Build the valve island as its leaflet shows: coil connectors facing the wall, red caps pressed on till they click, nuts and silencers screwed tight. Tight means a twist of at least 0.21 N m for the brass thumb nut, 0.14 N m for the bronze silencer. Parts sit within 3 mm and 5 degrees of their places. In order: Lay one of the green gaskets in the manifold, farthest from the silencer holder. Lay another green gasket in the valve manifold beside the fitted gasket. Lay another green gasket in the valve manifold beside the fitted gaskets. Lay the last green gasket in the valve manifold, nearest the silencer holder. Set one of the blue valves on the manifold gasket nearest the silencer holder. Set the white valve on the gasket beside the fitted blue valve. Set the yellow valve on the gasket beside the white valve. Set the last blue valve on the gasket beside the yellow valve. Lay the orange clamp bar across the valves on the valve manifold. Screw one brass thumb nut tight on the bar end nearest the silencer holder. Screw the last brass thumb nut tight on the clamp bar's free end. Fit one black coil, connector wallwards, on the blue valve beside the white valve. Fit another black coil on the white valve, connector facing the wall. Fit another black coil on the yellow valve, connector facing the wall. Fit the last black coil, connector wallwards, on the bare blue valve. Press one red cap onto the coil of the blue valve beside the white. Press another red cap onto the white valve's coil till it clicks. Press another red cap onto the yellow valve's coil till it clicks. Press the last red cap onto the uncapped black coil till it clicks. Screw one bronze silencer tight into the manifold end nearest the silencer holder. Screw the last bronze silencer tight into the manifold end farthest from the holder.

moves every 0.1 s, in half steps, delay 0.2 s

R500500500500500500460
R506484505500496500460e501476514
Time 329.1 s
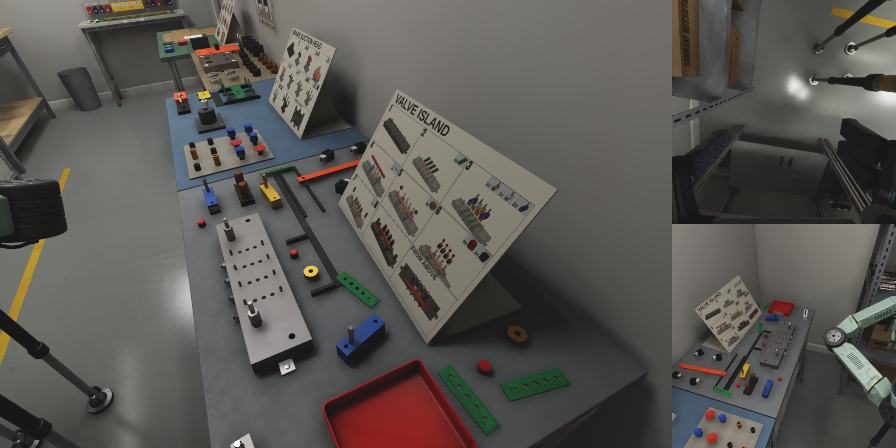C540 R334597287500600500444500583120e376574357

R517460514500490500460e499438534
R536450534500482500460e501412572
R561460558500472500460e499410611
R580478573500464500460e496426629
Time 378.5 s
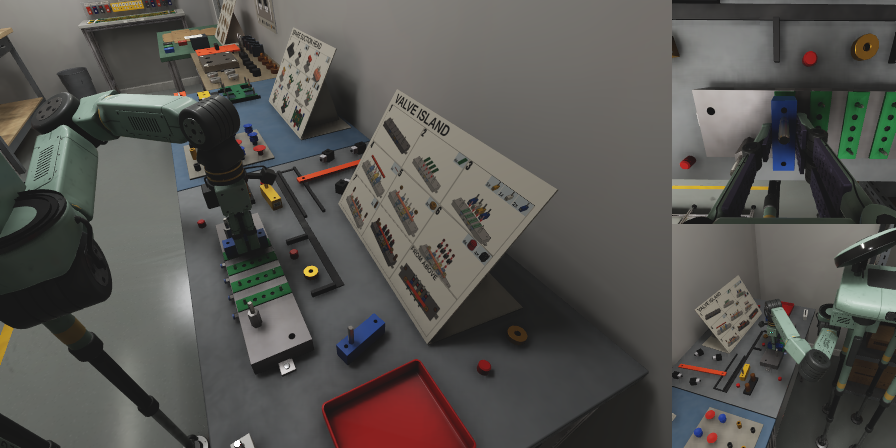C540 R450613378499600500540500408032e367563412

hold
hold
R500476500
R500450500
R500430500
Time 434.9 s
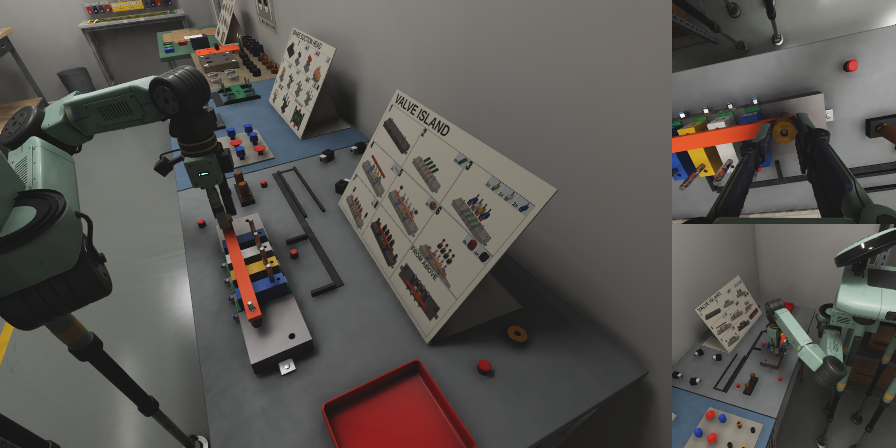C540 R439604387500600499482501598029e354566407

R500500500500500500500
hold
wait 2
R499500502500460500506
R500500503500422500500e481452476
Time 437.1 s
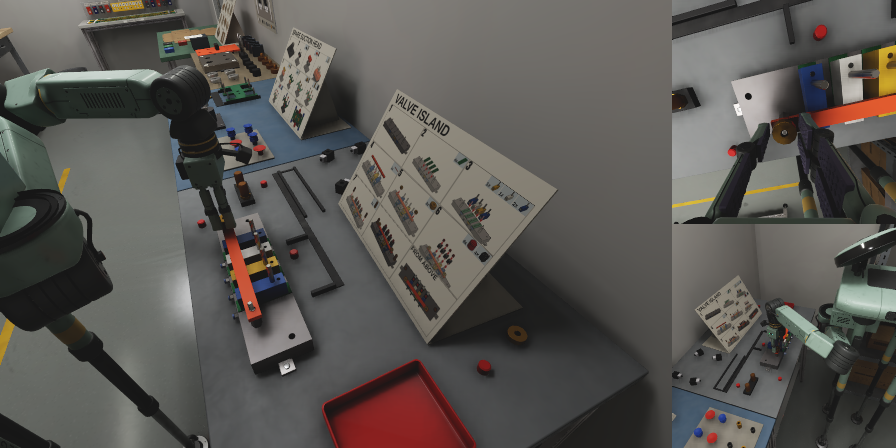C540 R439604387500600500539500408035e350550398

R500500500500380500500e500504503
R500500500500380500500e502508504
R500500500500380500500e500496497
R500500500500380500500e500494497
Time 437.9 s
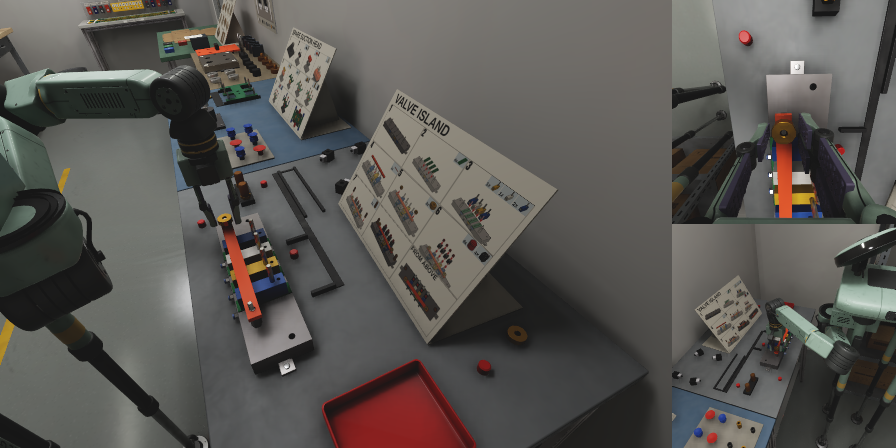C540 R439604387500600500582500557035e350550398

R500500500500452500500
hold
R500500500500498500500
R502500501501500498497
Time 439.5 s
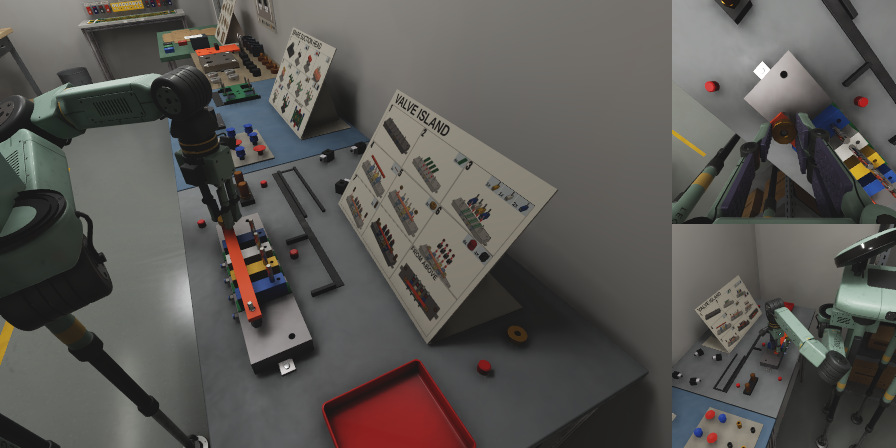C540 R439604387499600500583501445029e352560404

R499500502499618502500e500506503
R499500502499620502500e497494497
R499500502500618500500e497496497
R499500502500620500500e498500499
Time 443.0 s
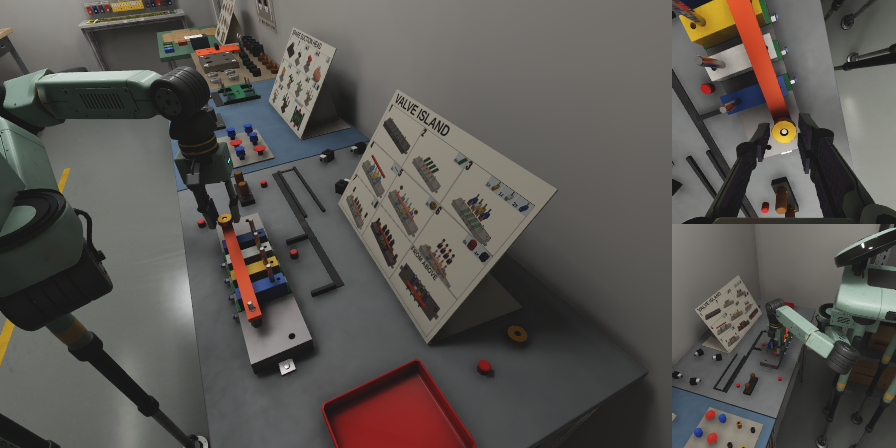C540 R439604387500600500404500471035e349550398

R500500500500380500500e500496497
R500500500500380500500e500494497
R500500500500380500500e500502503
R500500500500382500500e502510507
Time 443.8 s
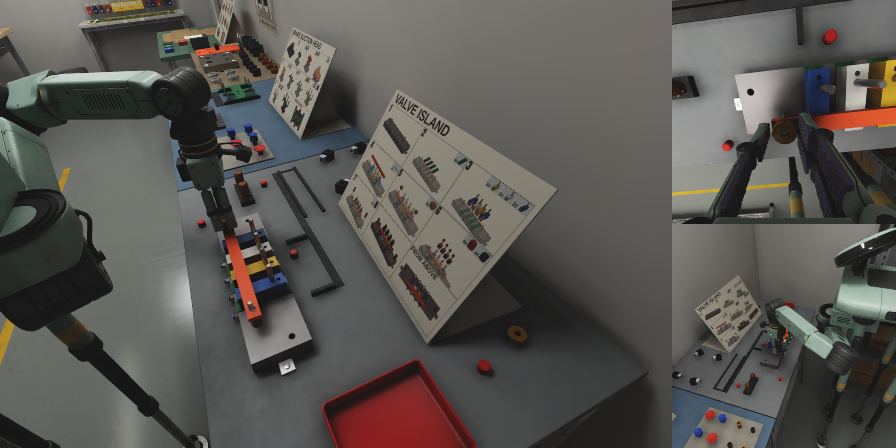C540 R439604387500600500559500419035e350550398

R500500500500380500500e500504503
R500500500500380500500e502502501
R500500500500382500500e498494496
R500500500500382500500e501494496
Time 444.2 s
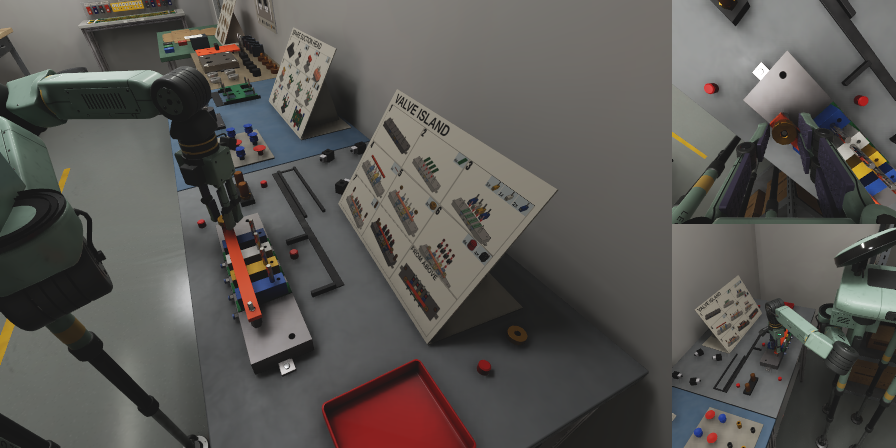C540 R439604387500600500599500483035e350550398

R500500500500384500500e500506503
R500500500500396500500e498498499
R500500500500418500493e500504503
R498500499500454500500e502512507
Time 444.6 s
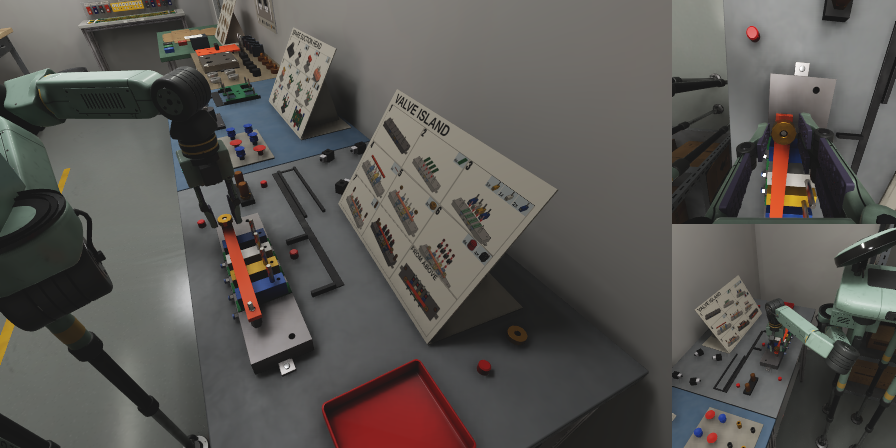C540 R439604387500600500577500564035e350550398

R500500500500482500500
hold
hold
hold
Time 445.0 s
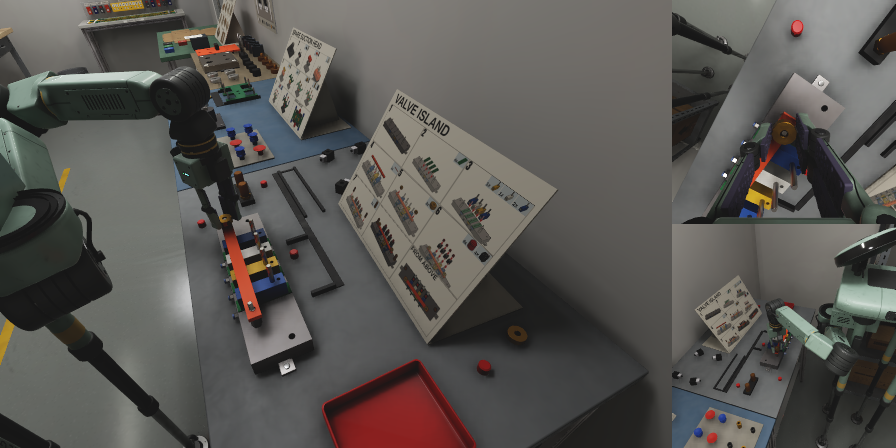C540 R439604387500600500555500584029e350551399

R502500501500538500500
R502500501500578500500
R502500501500602500500
R502500501500612500500e513538522
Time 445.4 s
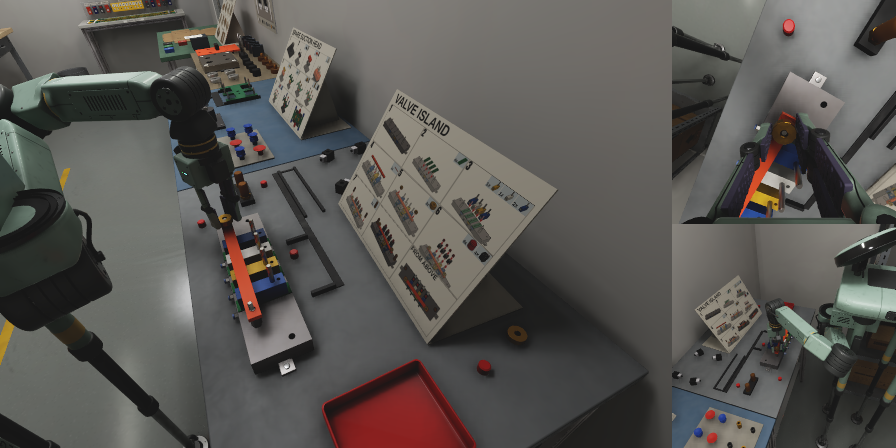C540 R439604387499600500581501558029e351556401

R502500501500618500500e502512507
R502500501500620500500e496496499
R500500500500618500500e499502502
R500500500500622500500e499502502
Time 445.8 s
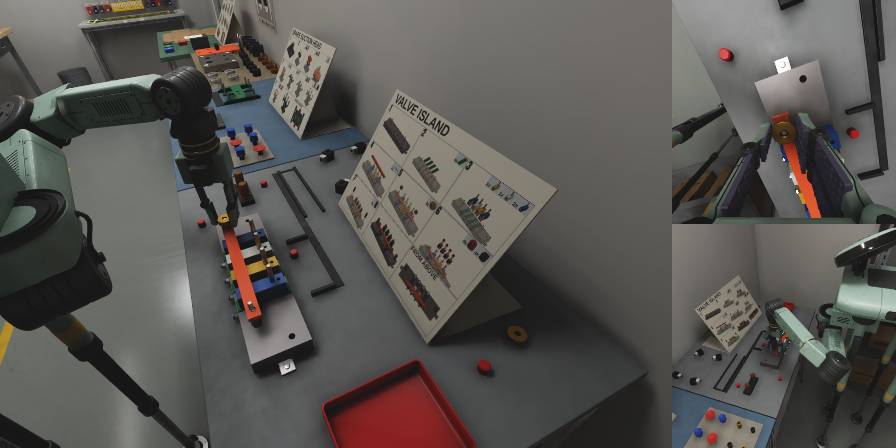C540 R439604387499600500597501476029e352560404

R500500500500622500500e497496497
R500500500500618500500e494496498
R499500502500618500500e500508503
R499500502500620500500e499506502
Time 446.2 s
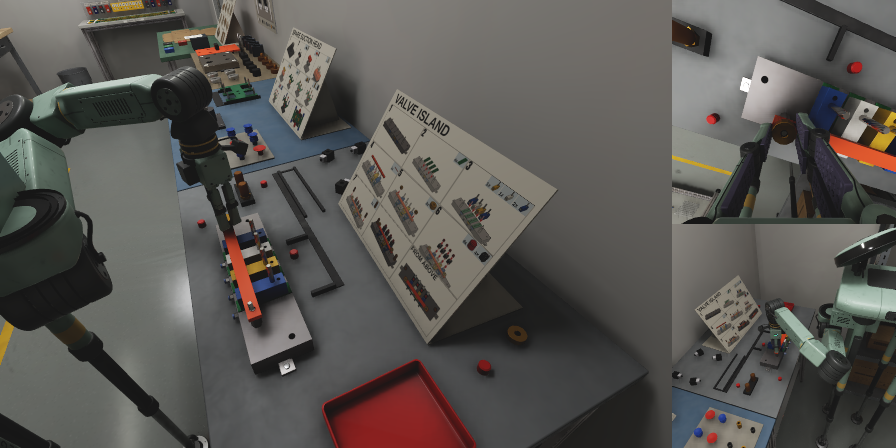C540 R439604387500600500542500409029e352560404

R499500502500620500500e495496496
R499500502500620500500e495496496
R499500502500620500500e502504501
R499500502500620500500e500506503
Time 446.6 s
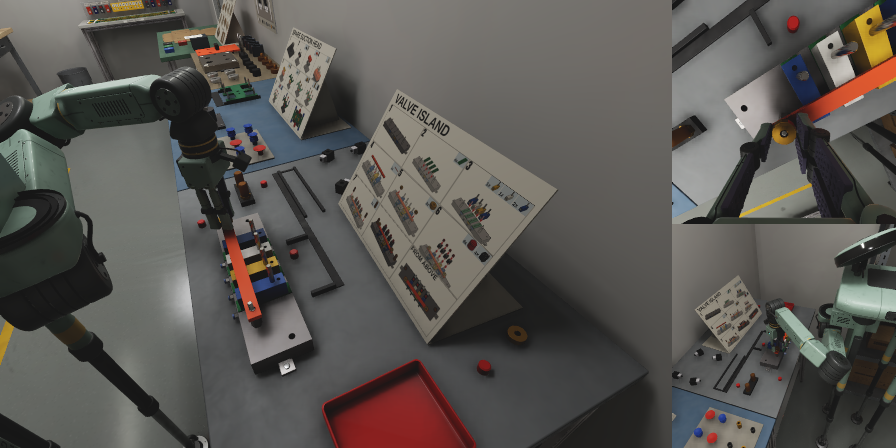C540 R439604387500600500456500410029e352560404

R500500503500620500500e498498499
R500500503500618500500e497496497
R500500503500620500500e500506503
R500500503501620498500e502506501
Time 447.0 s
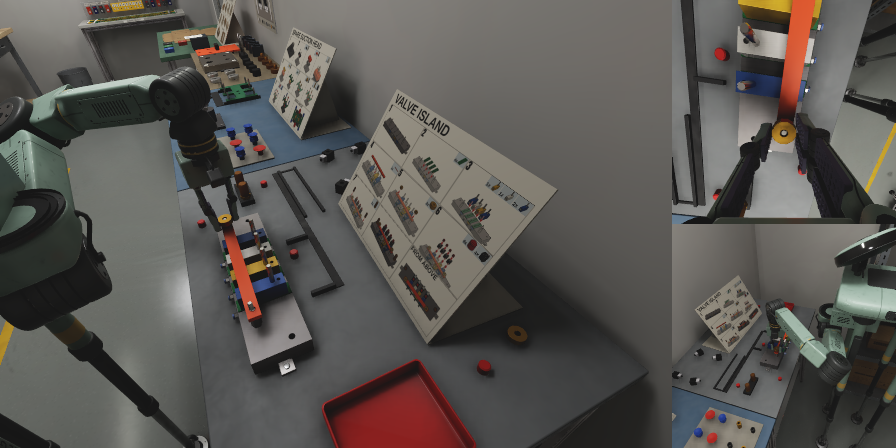C540 R439604387500600500405500467029e352561404

R500500503501618498500e497498497
R500500503501622498500e498494496
R500500500502618501500e501492498
R500500500502616501500e505502504
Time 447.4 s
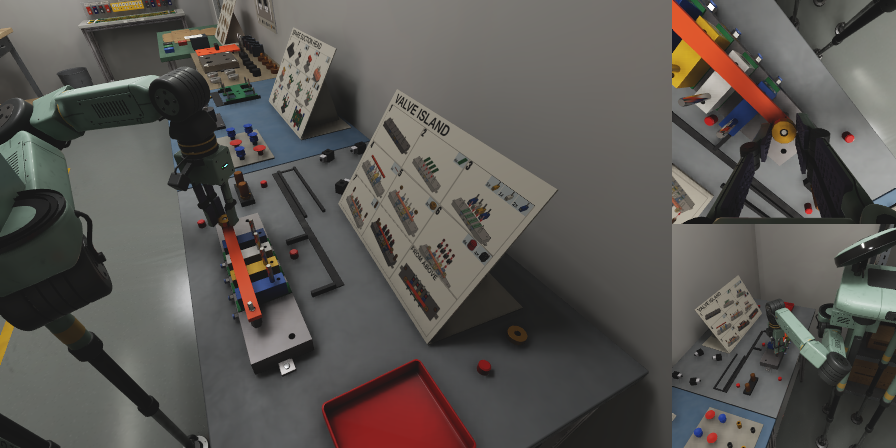C540 R439604387501600499416501554029e352561404

R499500502500604500500e506524511
R499500502500580500500
R499500502500548500500
hold
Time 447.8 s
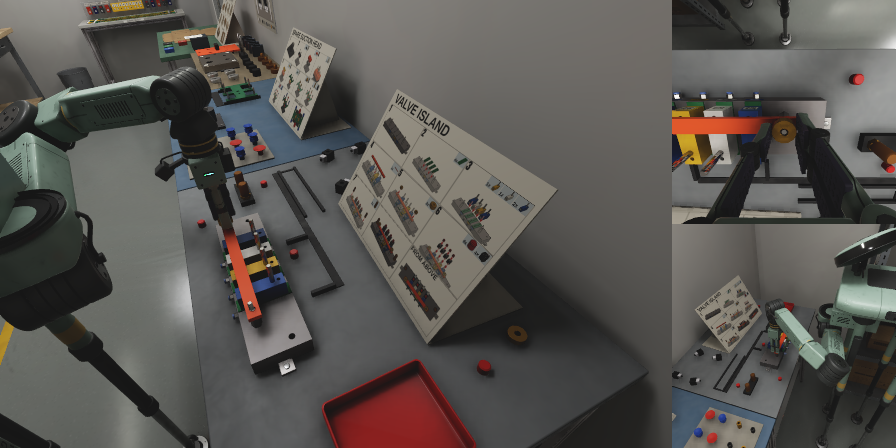C540 R439604387500600499475501597029e353565406

hold
hold
R499500502502462501506
R499500502502424501500e483450477
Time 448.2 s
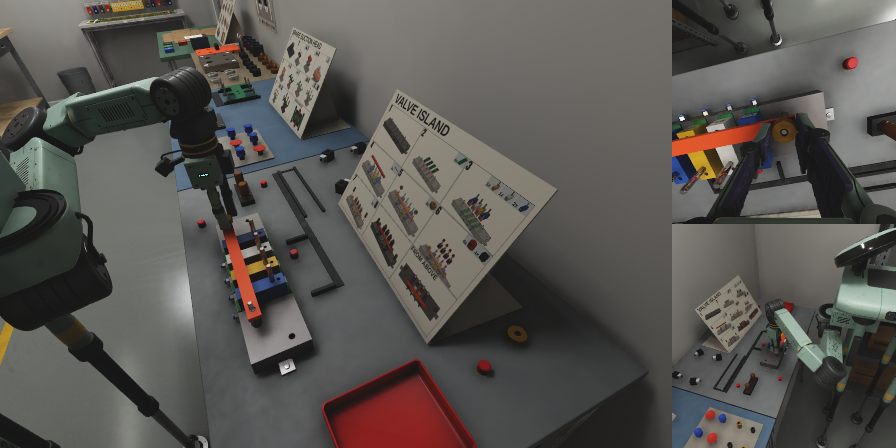C540 R439604387500600499482501598029e354567407

R499500502500398500500
R500500500500386500500e478432462
R500500500500380500500e485442466
R500500500500380500500e491462476
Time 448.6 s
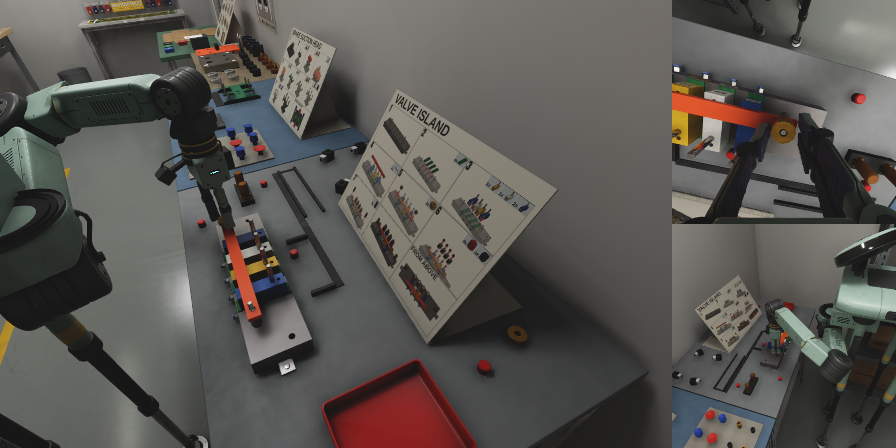C540 R439605387500600500424500565035e350555401

R500500500501380498500e497488492
R500500500500380500500e500506503
R500500500500380500500e502512507
R500500500500380500500e500500500
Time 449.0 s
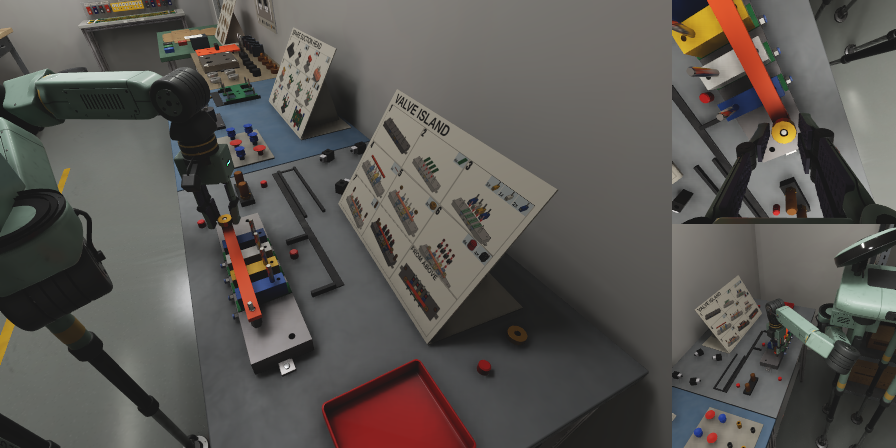C540 R439605387500600500405500470035e349550398

R500500500500380500500e500494497
R500500500500380500500e500498500
R500500500500380500500e500500500
R500500500500380500500e500502503
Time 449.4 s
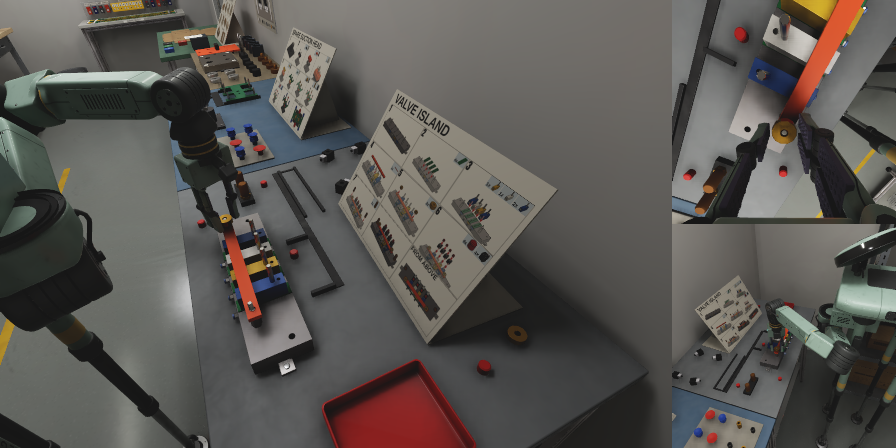C540 R439605387500600500453500412035e350550398

R500500500500382500500e502506504
R500500500500380500500e501498498
R500500500500382500500e500496497
R500500500500380500500e500504503
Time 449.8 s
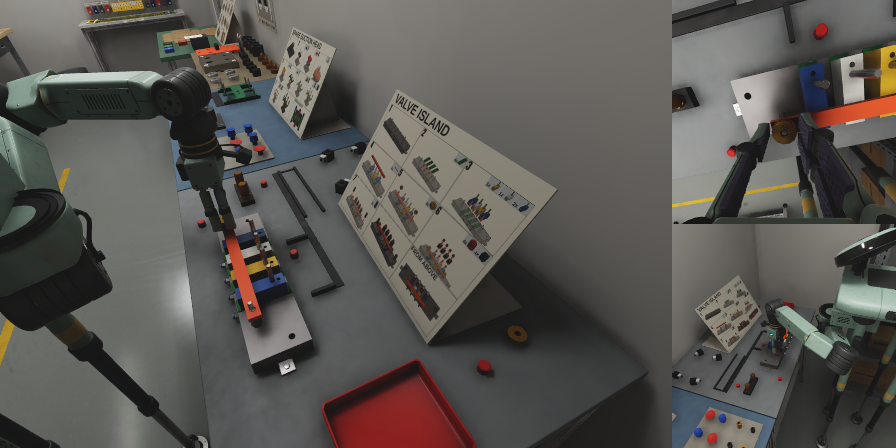C540 R439605387500600500539500408035e350550398

R500500500500380500500e502510507
R500500500500382500500e501498498
R500500500500380500500e501494496
R500500500500380500500e500500500
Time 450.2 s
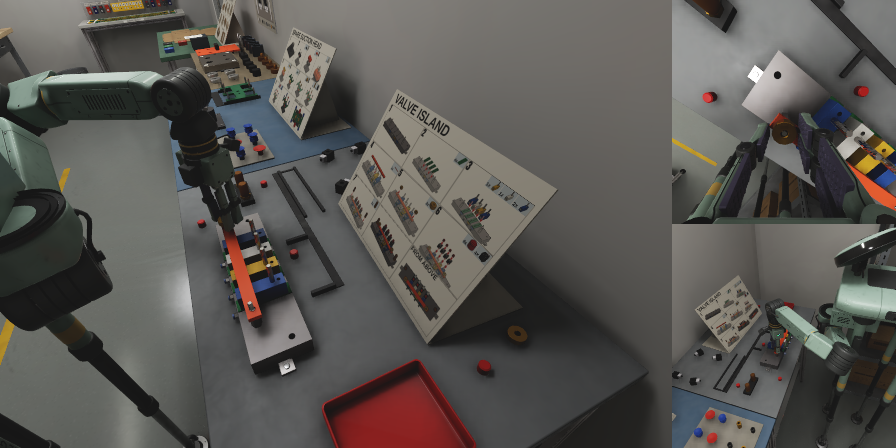C540 R439605387500600500596500472035e350550398

R500500500500382500500e502502501
R500500500500382500500e500504503
R500500500500396500500e500500500
R500500500500418500484e500496497
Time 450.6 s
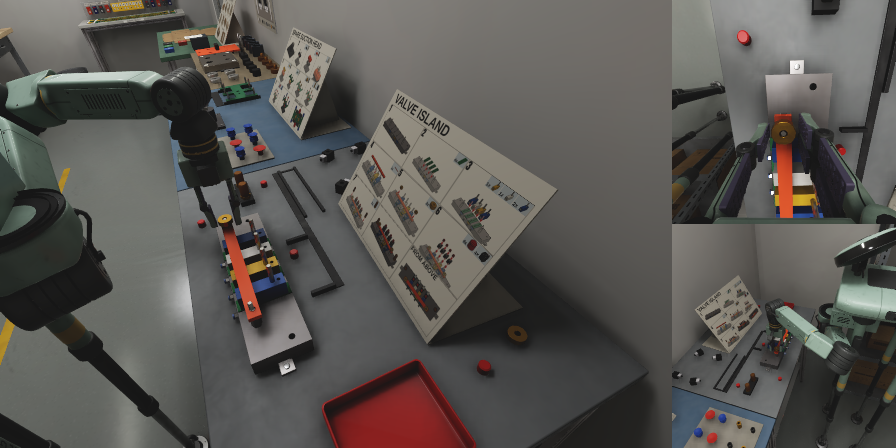C540 R439605387500600500583500556035e350551398

R500500500500454500500e501500498
R500500500500482500500
hold
hold
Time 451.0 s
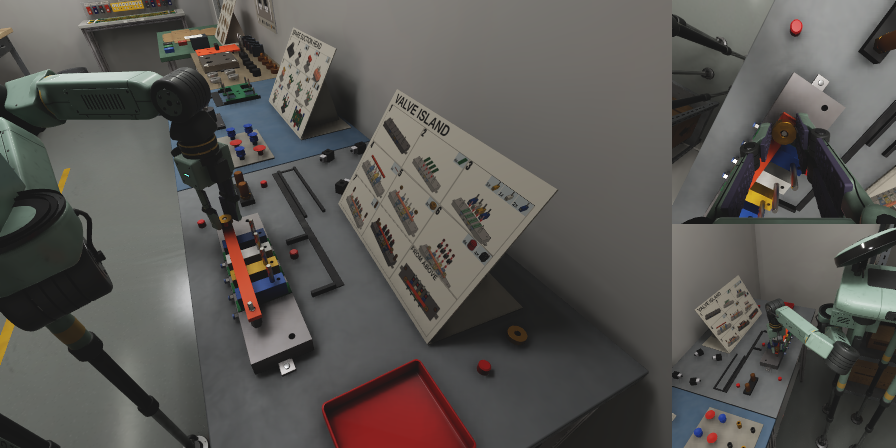C540 R439605387500600500555500584029e350550398

hold
hold
hold
hold
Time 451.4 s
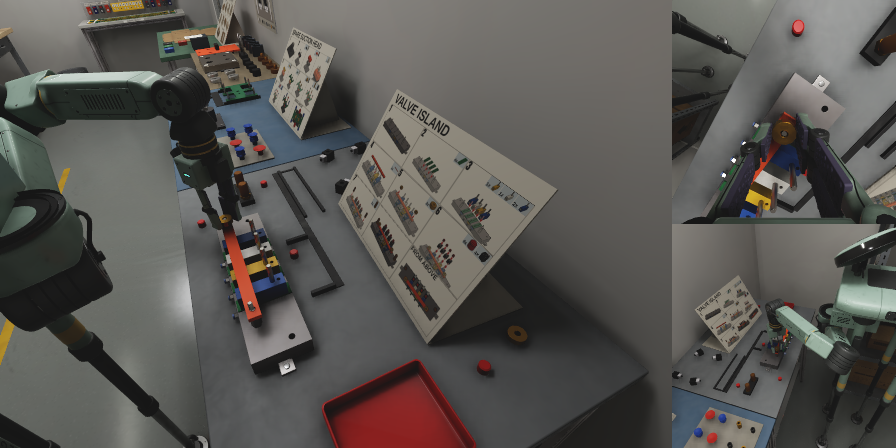C540 R439605387500600500554500584028e350550398

hold
R502500501500538500500
R502500501500578500500
R502500501500604500500
R502500501500614500500e511540523
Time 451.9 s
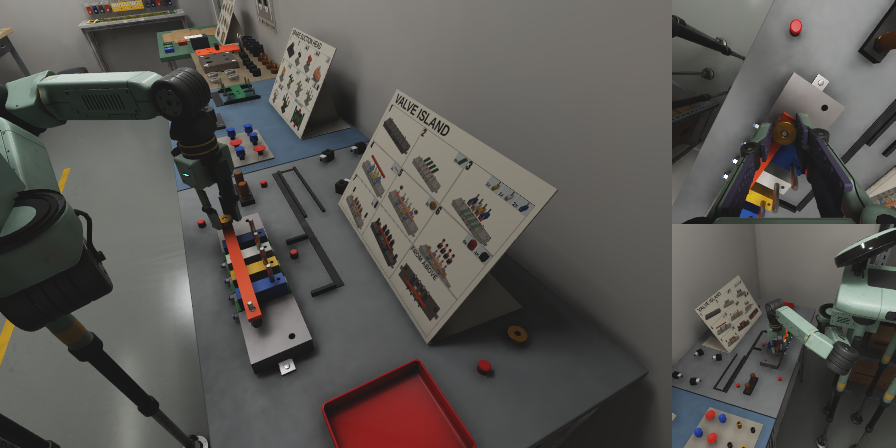C540 R439605387500600500575500566028e350555401

R502500501500618500500e508520512
R502500501500618500500e503504503
R502500501500622500500e502502501
R500500500500622500500e498498499
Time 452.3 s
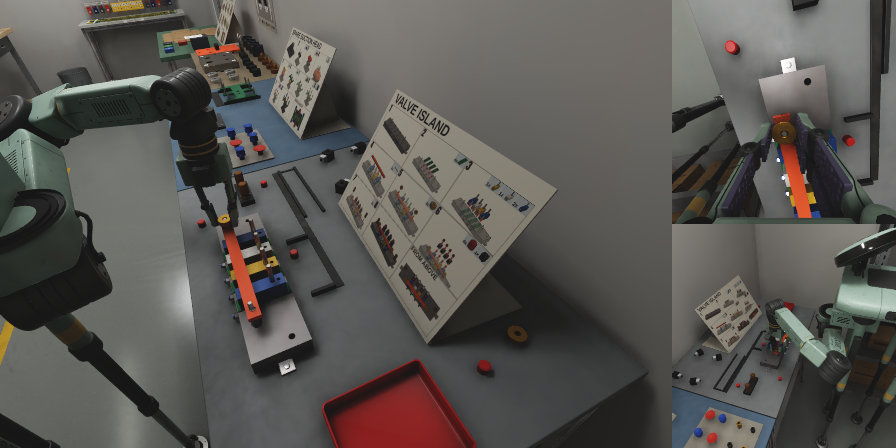C540 R439605387500600500600500498028e352560404

R500500500500620500500e500500500
R500500500500620500500e498498499
R500500500500620500500e502502501
R500500500500620500500e498498499
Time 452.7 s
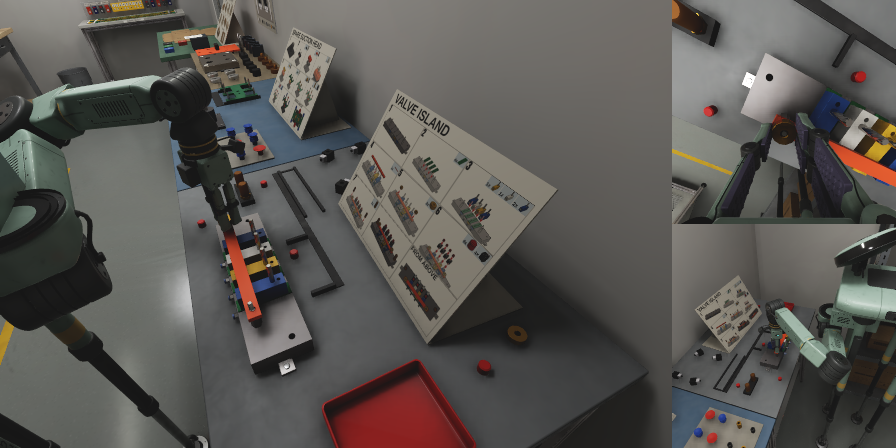C540 R439605387500600500560500420028e352560404

R499500502500622500500e501500498
R499500502500620500500e498500499
R499500502500622500500e500504500
R499500502500618500500e498500499
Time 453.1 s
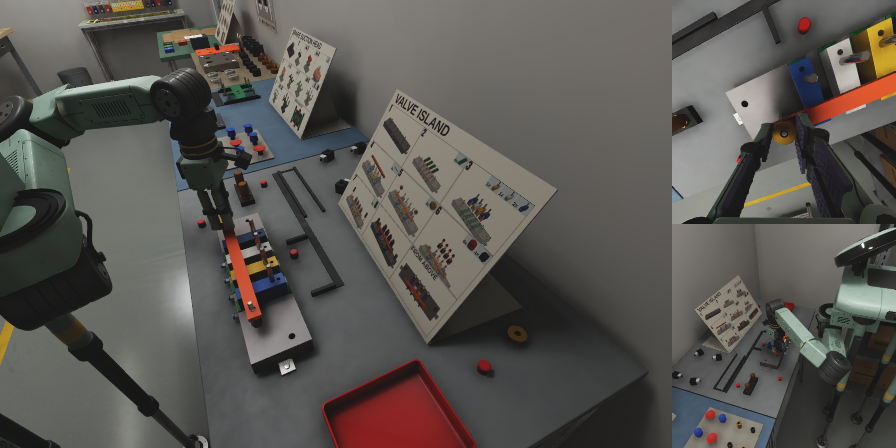C540 R439605387500600500476500403028e352561404

R499500502500618500500e500502500
R499500502500620500500e500500500
R499500502500620500500e500502500
R500500503501618498500e497498497
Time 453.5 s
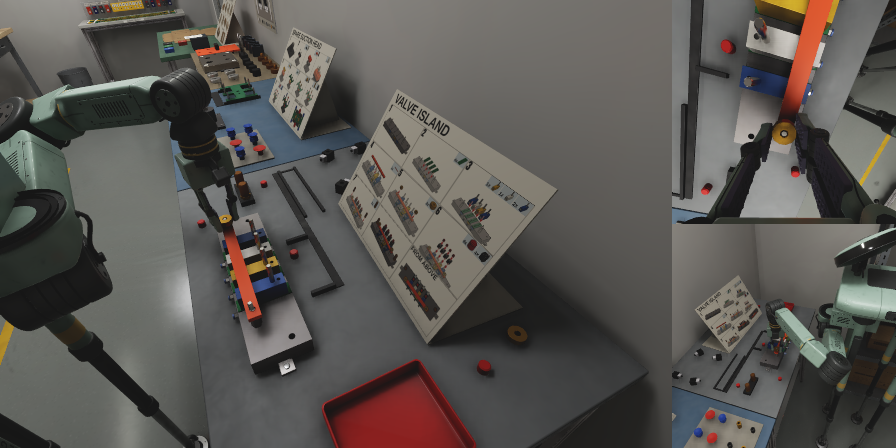C540 R439605387500600500409500458028e352561404

R500500503501620498500e500502500
R500500503501614498500e500508503
R500500500500496500500e500500500
hold
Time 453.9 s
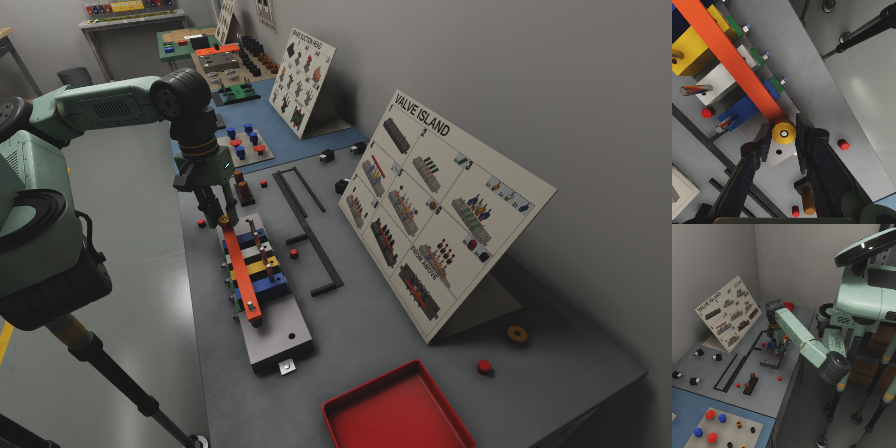C540 R439605387500600499409501542028e352562404

hold
hold
hold
R500498500500526500500e500494497
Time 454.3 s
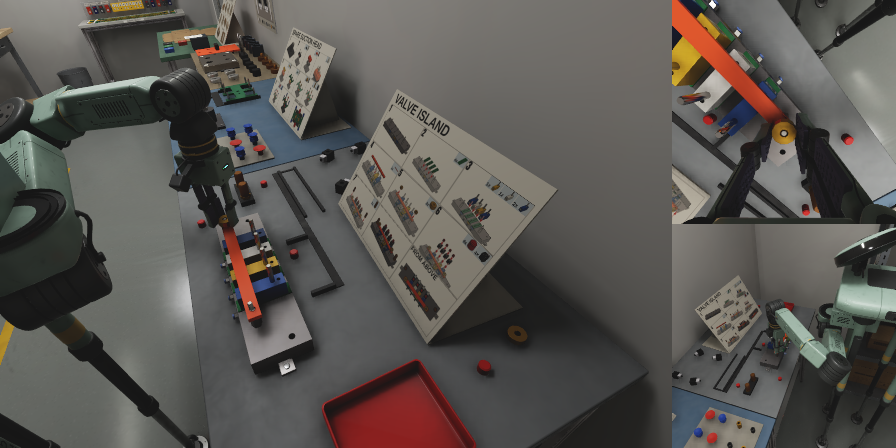C540 R439605387500600500405501531028e352561404

R500498500500554500500e500494497
R500498500500562500500
R500498500500554500500e502506504
R500498500500532500500
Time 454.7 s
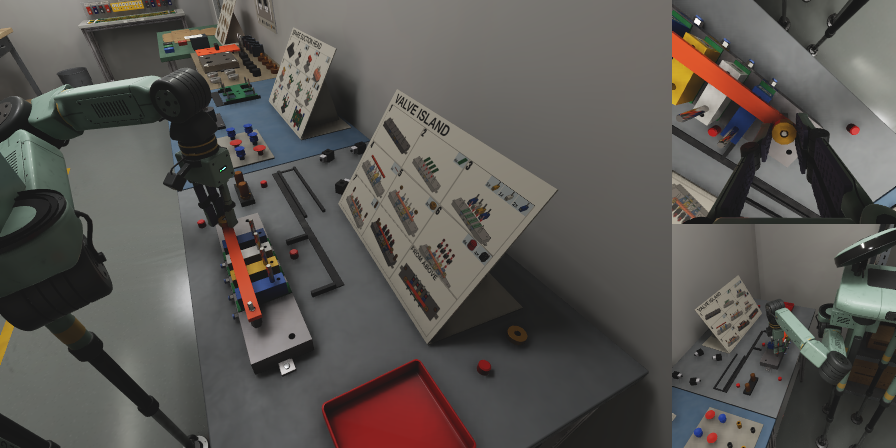C540 R439605387500600500417500556028e352561404

hold
hold
R500500500500502500510
R500500500500502500509
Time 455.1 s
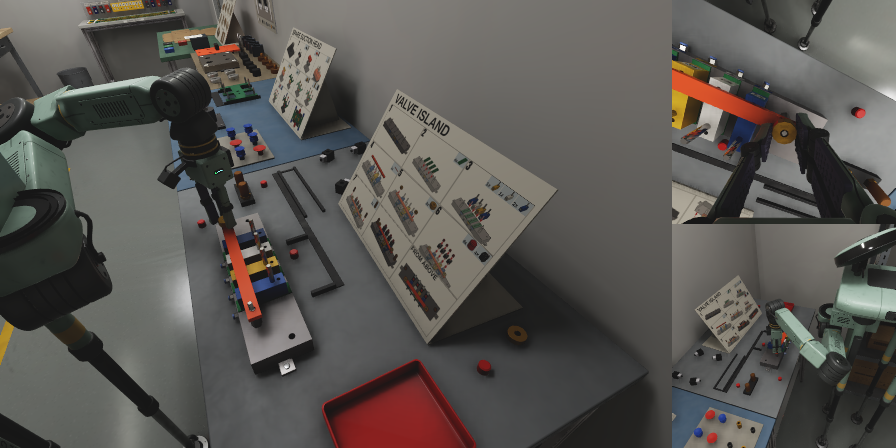C540 R439605387500600500426501567028e352561404

hold
hold
hold
hold
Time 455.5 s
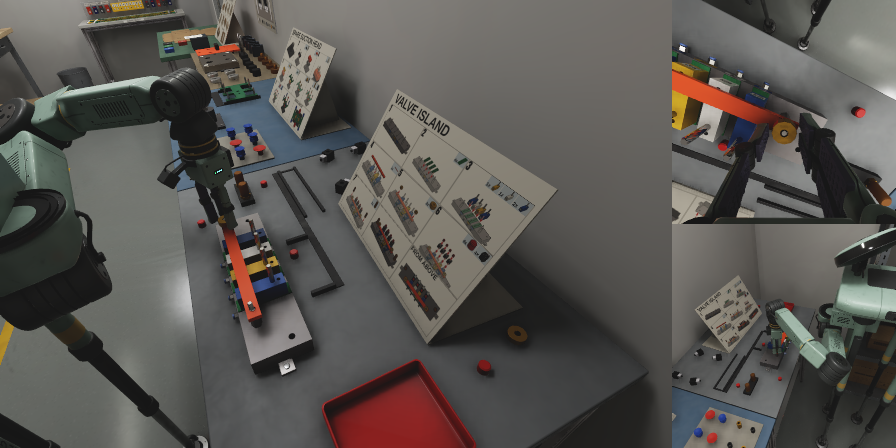C540 R439605387500600499426501567037e352561404

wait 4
R500482500
R501460498e502474494
R509444492500496500500
R523440483503492500509
R553446464504488501500
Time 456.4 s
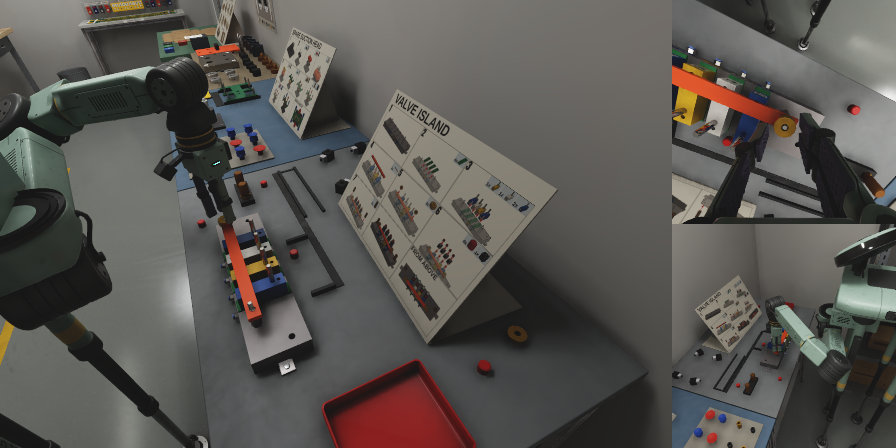C540 R440597386500600500425501567037e353557403

R583456445504482501500e608444525
R599474432506478500500e640472540
R603490428507478498500e656490538
R602498429507478498500e647474514
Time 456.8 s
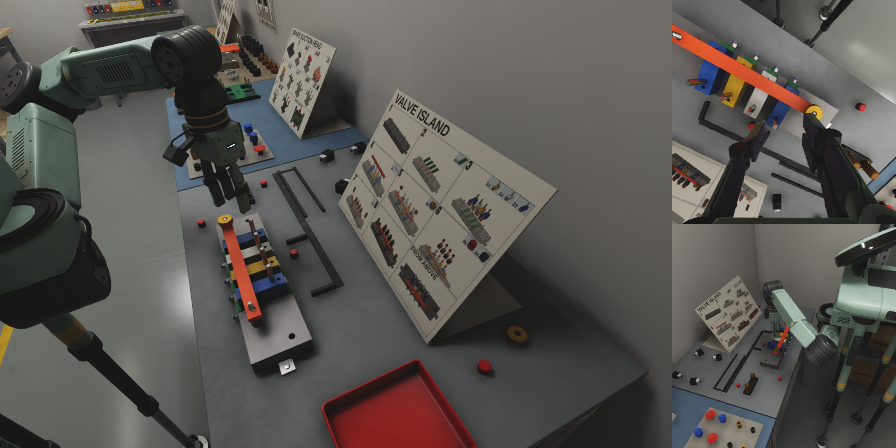C540 R458588374500600504417497555046e374546408

R602500429507478498500e644476499
R604500429505478497500e653496493
R606502428505478497500e649502482
R602502429505478497500e642504468
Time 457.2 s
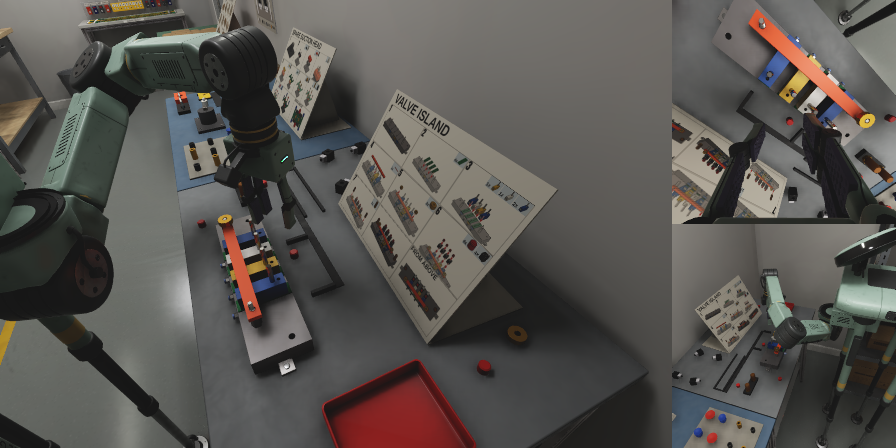C540 R480588358499600509409495541046e407542409

R602502429507478495500e629494453
R603502431507478495500e625504445
R603502431507480495500e616508437
R604504429507480495500e608502425
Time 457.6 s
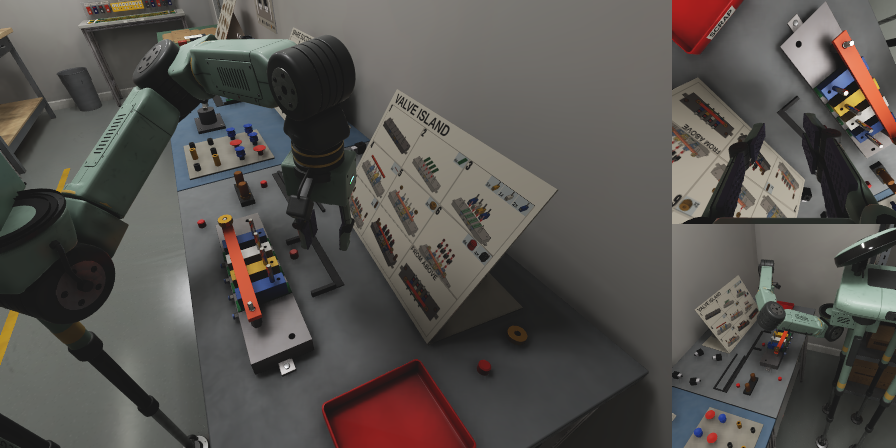C540 R499587345498599513404495527046e437542400

R603502431507478495500
R600500431505478494500
R603502431507478492500
R607502432507478492500
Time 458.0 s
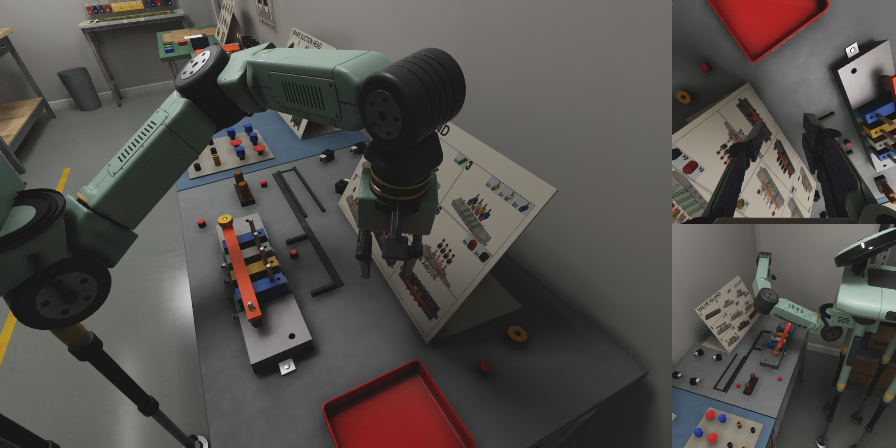C540 R521588330497598517401495511046e459541382

R608502438507480492500
R610502447508480494500
R612504460508480494500e555524367
R599508491507482492500e538526390
